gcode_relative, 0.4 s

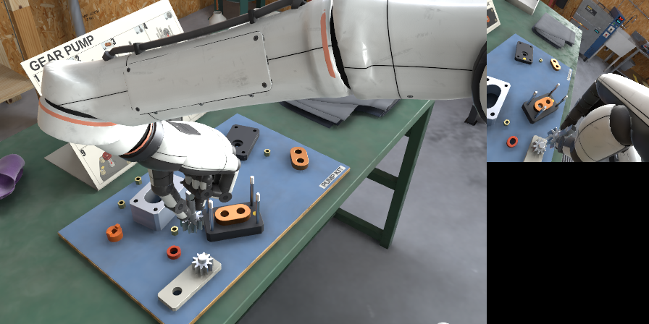R 565 20 184, 1 1 -100, -23 -97 -1, 0, tips 21 50 176, 23 80 178, 9 63 89, -14 60 80, -31 60 72. Base. Camera 199 396 708, 44 -62 -64, -82 -58 0

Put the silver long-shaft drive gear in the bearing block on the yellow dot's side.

G91 G1 X3.7 Y-83.2 Z0.4 A0.1 B0.6 C-15.9 S0.0
